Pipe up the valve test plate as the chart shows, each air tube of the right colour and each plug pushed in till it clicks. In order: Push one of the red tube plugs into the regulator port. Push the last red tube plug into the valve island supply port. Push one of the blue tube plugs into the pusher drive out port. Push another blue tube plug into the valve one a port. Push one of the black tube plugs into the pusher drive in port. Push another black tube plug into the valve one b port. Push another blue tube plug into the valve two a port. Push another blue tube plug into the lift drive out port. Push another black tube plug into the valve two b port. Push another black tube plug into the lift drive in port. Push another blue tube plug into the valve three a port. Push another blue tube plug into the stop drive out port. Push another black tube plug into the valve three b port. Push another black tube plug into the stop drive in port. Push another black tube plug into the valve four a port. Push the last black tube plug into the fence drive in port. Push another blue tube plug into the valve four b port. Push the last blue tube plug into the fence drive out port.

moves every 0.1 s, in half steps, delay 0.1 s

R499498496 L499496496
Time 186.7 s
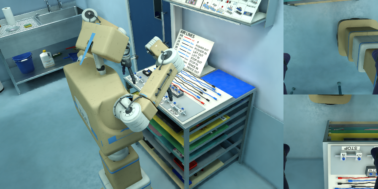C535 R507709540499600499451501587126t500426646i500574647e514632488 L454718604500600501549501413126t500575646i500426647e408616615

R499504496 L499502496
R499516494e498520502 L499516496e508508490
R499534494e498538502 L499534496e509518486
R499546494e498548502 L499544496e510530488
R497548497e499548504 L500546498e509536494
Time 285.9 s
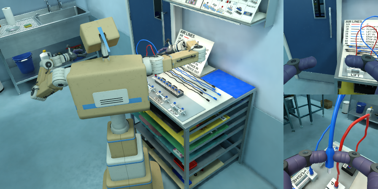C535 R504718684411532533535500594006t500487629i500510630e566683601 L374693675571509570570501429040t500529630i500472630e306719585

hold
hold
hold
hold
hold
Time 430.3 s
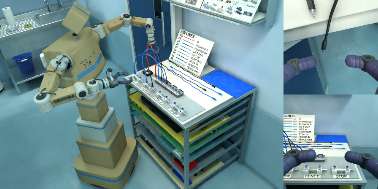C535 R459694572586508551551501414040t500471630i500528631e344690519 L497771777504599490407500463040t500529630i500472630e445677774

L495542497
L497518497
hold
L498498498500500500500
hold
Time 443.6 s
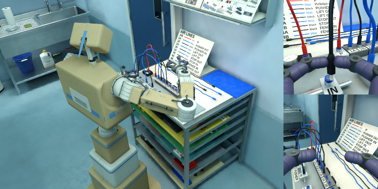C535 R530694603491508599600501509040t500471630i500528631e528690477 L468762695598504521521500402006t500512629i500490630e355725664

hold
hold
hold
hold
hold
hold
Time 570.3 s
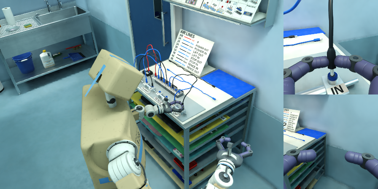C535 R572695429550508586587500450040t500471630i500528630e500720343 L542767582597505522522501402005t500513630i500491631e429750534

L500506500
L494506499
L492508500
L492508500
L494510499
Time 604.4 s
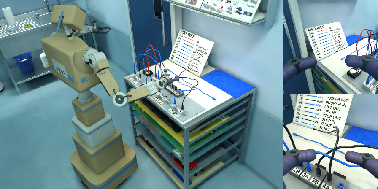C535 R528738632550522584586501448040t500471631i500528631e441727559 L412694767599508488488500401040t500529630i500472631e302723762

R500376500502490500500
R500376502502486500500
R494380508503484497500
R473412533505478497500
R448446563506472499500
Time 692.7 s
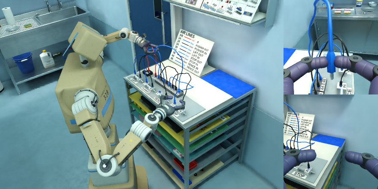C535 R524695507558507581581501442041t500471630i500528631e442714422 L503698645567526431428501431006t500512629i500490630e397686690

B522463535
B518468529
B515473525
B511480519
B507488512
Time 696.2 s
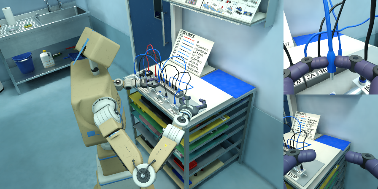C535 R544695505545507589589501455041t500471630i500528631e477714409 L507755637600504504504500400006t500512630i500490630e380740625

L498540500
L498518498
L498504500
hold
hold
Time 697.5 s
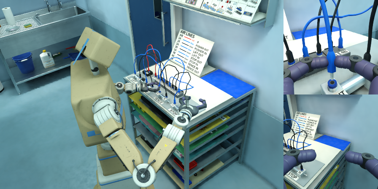C535 R544695505545507589589501455041t500471630i500528631e477714409 L507763637600505504504500400006t500512630i500490630e382741623

hold
L502502500t500487492i500519488
L506506501t500487491
L504510501i500520487
L500512500
L502512500
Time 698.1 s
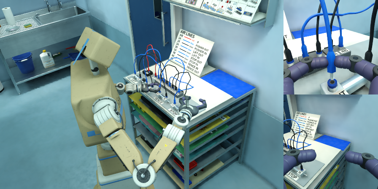C535 R544695505545507589589501455041t500471630i500528631e477714409 L508764637600505504504500400006t500512629i500490630e384742623

L506512501
L504510501
L498508500
L492506500
L490508500
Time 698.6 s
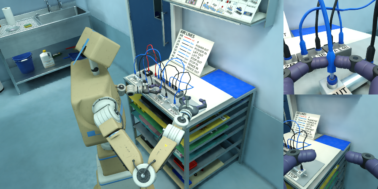C535 R544695505545507589589501455041t500471630i500528631e477714409 L509767637600505504504500400006t500512629i500490630e386743622

L492510500
L494512501
L496514501
L496516499
L496520499
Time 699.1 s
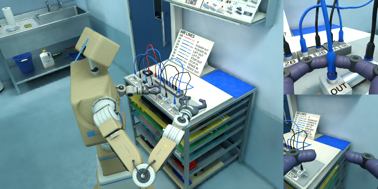C535 R544695504545507589589501455041t500471630i500528631e477714409 L508769637600504504504501400006t500512629i500490630e385743622

L496526501
L496524501
hold
L496498499
L496496499
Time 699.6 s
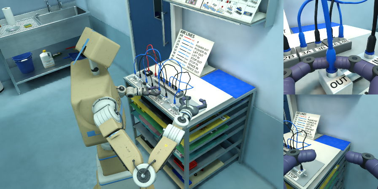C535 R545695505545507589589501455041t500471630i500528631e477714409 L508772637600505504504501400002t500511628i500492628e386744621

L496496501
hold
hold
hold
L498496500t500488494i500517490
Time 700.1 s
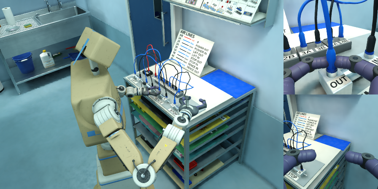C535 R544695505545507589589501455041t500471630i500528631e477714409 L508772637600505504504500400004t500512629i500491629e386743621

L500494500t500491495i500513493
Lt500493497i500511495
L500492500t500494497i500509496
Lt500495497i500508496
Lt500495498i500507497
Lt500496498i500506497
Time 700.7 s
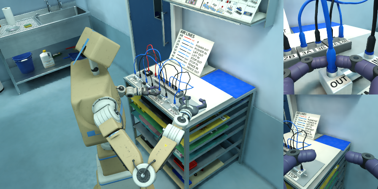C535 R544695505545507589589501455041t500471630i500528631e477714409 L507772638600505504504500400007t500513630i500490630e386743621

Li500505498
L498498498
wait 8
Lt500498499i500503499
Lt500501500i500500501
Lt500503500i500498500
Lt500505500i500496500
Lt500508500i500491499
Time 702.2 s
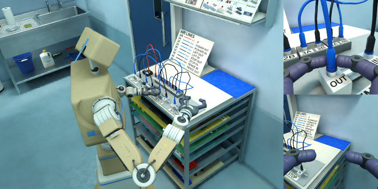C535 R544695505545507589589501455041t500471630i500528631e477714409 L507772637600505504504500400009t500514630i500488631e386743621

L498498500t500505500i500491499
Li500495500
hold
Lt500499500
hold
L496494499
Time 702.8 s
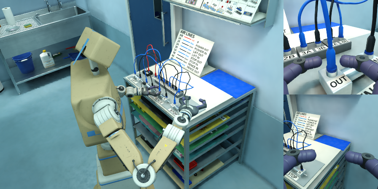C535 R544695505545507589589501455041t500471630i500528631e477714409 L507772637600505504504500400025t500521630i500480631e386743621

L492488500
L480474500
L465460500t500501500i500499500
L459432499t500508500i500492500
L461398501
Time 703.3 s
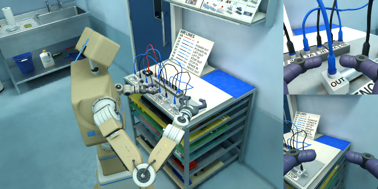C535 R544695505545507589589501455041t500471630i500528631e477714409 L502765637600506504504500400025t500521630i500479631e380741621

L471374500
L485370499
L496368499
L498370500500504498500
L498368502500506500500e502440582
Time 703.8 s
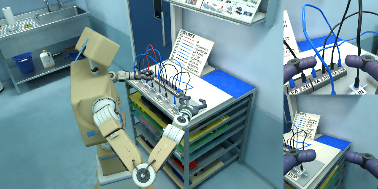C535 R544695505545507589589501455041t500471630i500528631e477714409 L498732637600506504504500400040t500528630i500472631e370732629

L498368502500508500500e509420596
L496372501500516500500e511400596
L493376495500524502500
L481432478501534504500
L463506455501546506500
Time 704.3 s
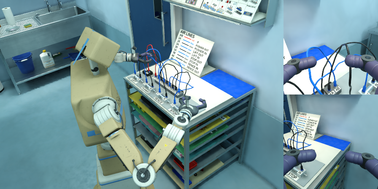C535 R544695505545507589589501455041t500471630i500528631e477714409 L497700636599508488488501401040t500528630i500472631e371709652

L446560442502552508500e476514477
L438578434502552508500e480520476
L446570440504548507500e493512489
L464548459503538505500e511506504
L481524478501524504500e516504509
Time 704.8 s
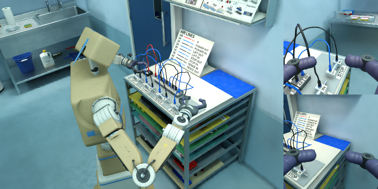C535 R544695505545507589589501455041t500471630i500528631e477714409 L484714621586515451450501413040t500528630i500472631e367708649

L492508490500512502500e510502506
L495500497
hold
hold
hold
hold
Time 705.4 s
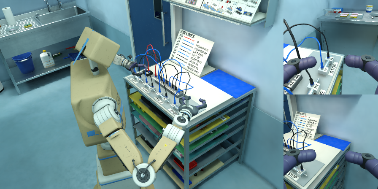C535 R544695505545507589589501455041t500471630i500528631e477714409 L481718618579517441440500420040t500528630i500472631e368709650

L500498498
L499498496
hold
L498498498
hold
hold
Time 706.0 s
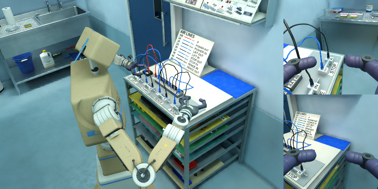C535 R544695505545507589589501455041t500471630i500528631e477714409 L481718617579517441441500420040t500528630i500472631e369709650

hold
hold
hold
hold
hold
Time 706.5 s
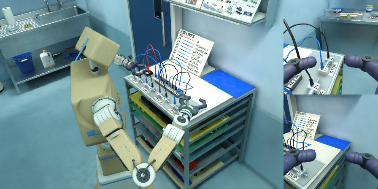C535 R544695505545507589589501455041t500471630i500528631e477714409 L481718617579517441441500420040t500528630i500472631e369709650

done
